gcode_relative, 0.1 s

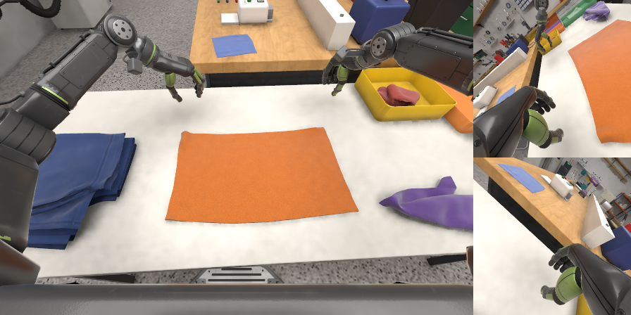R 673 -316 94, 3 1 -100, 98 20 3, 42, tips 15 18 125, 21 76 125, 4 75 125, -13 76 122, -28 78 109. L 603 146 113, 3 -8 -100, -33 94 -9, 44, tips 15 -17 124, 21 -76 126, 4 -76 125, -13 -77 122, -28 -78 109. Base. Head 0 55. Camera 95 -1 508, 57 0 -82, 0 -100 0

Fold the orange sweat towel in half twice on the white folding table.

T1 G91 G1 X-3.9 Y2.0 Z0.1 A0.0 B0.0 C2.0 S41.8
T2 G91 G1 X-6.9 Y-6.6 Z-1.1 A0.5 B0.1 C0.0 S43.7
T2 M100 (ring) 0.0 1.2 0.0
